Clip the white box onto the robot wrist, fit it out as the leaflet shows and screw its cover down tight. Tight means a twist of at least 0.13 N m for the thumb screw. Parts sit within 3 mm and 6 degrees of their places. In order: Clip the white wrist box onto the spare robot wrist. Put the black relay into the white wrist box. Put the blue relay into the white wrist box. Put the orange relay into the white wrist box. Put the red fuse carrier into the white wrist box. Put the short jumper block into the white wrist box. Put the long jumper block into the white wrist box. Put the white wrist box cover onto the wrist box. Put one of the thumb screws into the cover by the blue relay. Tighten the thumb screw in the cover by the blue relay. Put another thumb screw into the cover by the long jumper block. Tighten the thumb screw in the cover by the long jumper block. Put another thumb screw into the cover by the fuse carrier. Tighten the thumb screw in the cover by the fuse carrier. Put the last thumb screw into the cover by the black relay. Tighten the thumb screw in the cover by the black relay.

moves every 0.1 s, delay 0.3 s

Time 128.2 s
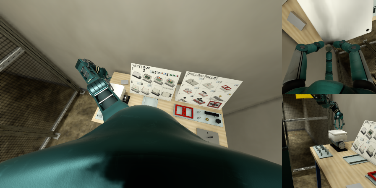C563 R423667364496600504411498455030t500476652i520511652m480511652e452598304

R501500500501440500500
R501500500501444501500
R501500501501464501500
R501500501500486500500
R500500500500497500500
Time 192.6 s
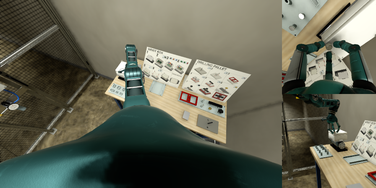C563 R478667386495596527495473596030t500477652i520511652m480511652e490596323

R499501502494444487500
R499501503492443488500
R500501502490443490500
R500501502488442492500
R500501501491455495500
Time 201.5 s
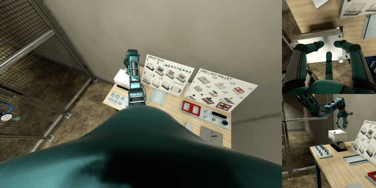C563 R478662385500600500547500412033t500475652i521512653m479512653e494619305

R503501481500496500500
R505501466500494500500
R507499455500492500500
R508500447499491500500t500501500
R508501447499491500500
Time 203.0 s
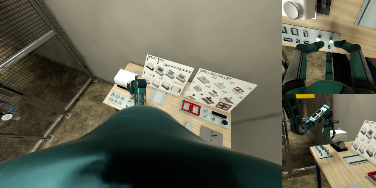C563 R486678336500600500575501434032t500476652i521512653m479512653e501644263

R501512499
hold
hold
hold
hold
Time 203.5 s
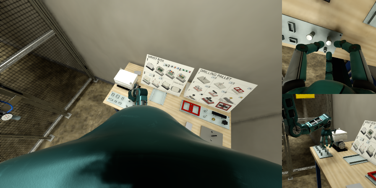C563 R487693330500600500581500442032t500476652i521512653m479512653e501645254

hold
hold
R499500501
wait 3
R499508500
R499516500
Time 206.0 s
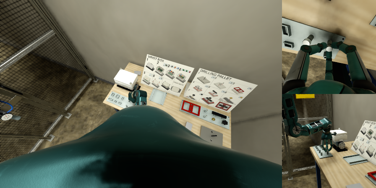C563 R486701331500600500581500442016t500485652i514508653m485509652e501645254

R500464500500496500500
R496460504500491500500t500509495i487493492m512493493
R489455512499485500500t500510495i485492492m514492492
R481454521499480499500t500512494i483491490m516491491
R475458528499477499500
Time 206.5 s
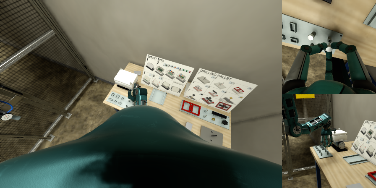C563 R486690331500600501583501444014t500485652i513508652m486508652e501645255

R469464532499477500500t500509495i486492492m513493493
R466470535499477501500t500507497i489494494m510494495
R463475537500477501500
R462480539500477500500t500508496i488493493m511494494
R461484540500478500500
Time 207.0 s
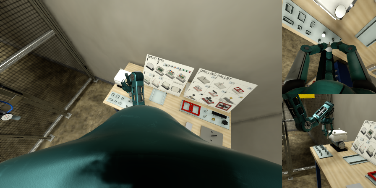C563 R476669341501600500597499475014t500486651i513508652m486508652e498639277

R461488541500478501500t500510495i486492492m513493493
R462491539502477501500t500511495i484491491m515491492
R466495535503476501500t500512494i484491490m515491491
R471498530506471502500
R481499522510459502500
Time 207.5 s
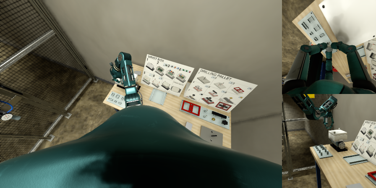C563 R456659361501600499599499515014t500485651i513508652m486508652e488622303

R488501516514448501500
R490502515518443499500
R490501515521442497500
R491501515521443493500
R492502512520444489500
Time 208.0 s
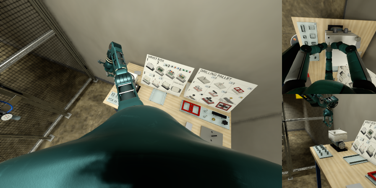C563 R444658375496599512570494571014t500486651i513507652m486508652e478599318

R493501510517445486500
R496501505513446482500
R500500497507446479500
R504501489502445478500
R506501485496444477500
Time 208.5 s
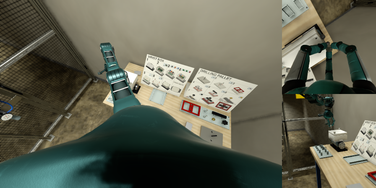C563 R439659383484592535477462589014t500486651i513507652m486508652e470594318

R505501486492444478500
R503500491491443481500
R502501495491443484500
R501502498492442488500
R500502500493442491500
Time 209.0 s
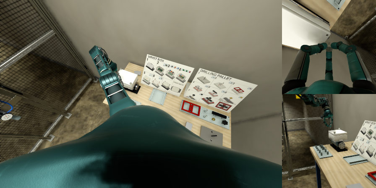C563 R440659378489597521404484524014t500486651i513507652m486508652e463596313

R500502500495442494500
R500501500497442497500
R501501500499443498500
R501501500500448499500
R501501500500458500500
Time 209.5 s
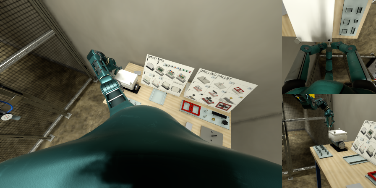C563 R441660377499600501429500430014t500486651i513507652m486508652e464606307

R501501500500470501500
R501501500500484501500
Ri485492491m514492492
Rt500508496i489494494m510494495
R500500500500500500500
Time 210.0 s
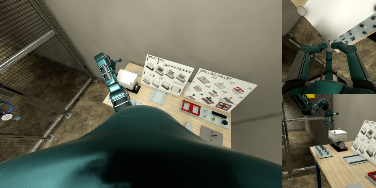C563 R441660377500600500503500400014t500486651i513507652m486508652e471617302

Ri489494494
Rm510494495
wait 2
R500501500
R500503500
R501504500
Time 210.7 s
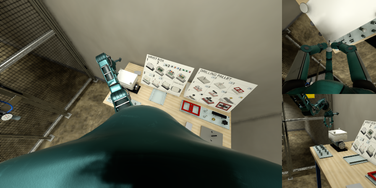C563 R441660377500600500508500400014t500486651i513508652m486508652e472617302

R501505500
R500506500
R500507500
hold
hold
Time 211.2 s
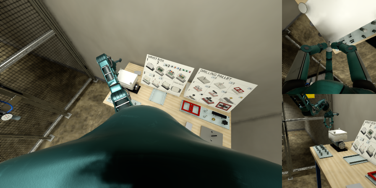C563 R441662377500600500508500400014t500486651i513508652m486508652e472618302

R500500500
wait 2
R500502499
R500505499
R500508499
R500509500
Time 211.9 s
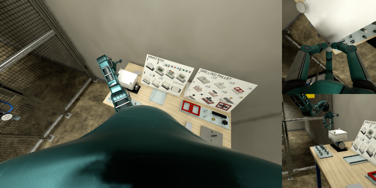C563 R441664377500600500508500400014t500486651i513508652m486508652e473618302

R500507500
R500504500500504500500
R500502499500524500500
R500501498500545500500i489495495m509494495
R499501499500556499500t500510495i488494494m510494494
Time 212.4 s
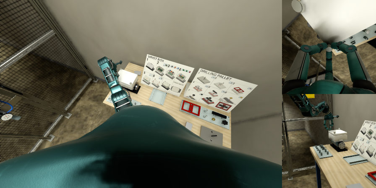C563 R441668377500600500508500400015t500485652i513508652m486508652e473619301

R499500499500559500500t500512494i486493492m512492493
R499500499503560502500t500513493i484492491m514491492
R500500498506560505500m514491492
R500500498508560508500m513491492
R500501497509560512500m514491492
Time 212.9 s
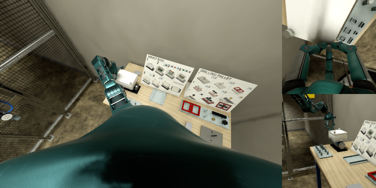C563 R441668377499600500440499420014t500485651i513508652m486508651e465609306

R500501498508560514500
R500500498506560516500
R500500499502559517500
R500500499499558518500
R500499500496558518500m515490490
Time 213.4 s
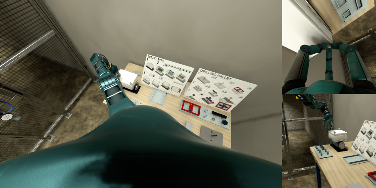C563 R441668377491598519402488513014t500485651i513507651m486508652e462598312

R500499501493558518500
R499500501491558517500
R499500502489558515500t500511495i482491490m515491491
R500500502488558513500
R500500502486559511500
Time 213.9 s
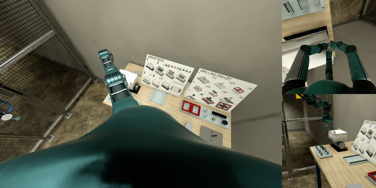C563 R441668376488595528467469589014t500486650i514508652m486508652e469597316

R500500502485560507500
R500500503484560504500i482491489m513492493
R500500502486560502500
R500500502489560500500
R501500501493560500500
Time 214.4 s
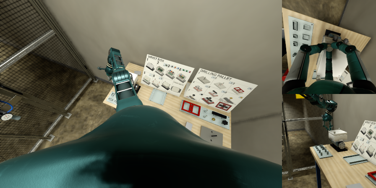C563 R441668376495599516567492574014t500486651i514508653m487508651e477598319

R501500500498559501500
R501500499501559501500
R501500499501558500500
R500500499501541500500
R500500499501519500500
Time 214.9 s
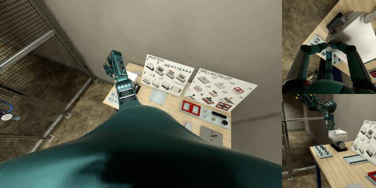C563 R441668377501600499598499479014t500485651i513507652m486508651e480611311

hold
R500500499501500500500
hold
Rt500512494i485492491m511493494
Rt500510495i487493493m509494495
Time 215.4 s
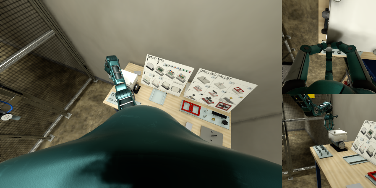C563 R441668377500600499570500429014t500485651i513507652m486508651e478618304

R500499499t500504498i494497497m504497498
R500498499500499500500t500499500i499500500m499500500
Rt500499500i501500500
R500499499500497500500t500499500i501501500m499501500
R501499499500480500500t500498500i501501500m498501500
R501500500500457500500t500496500i503502500m496502500
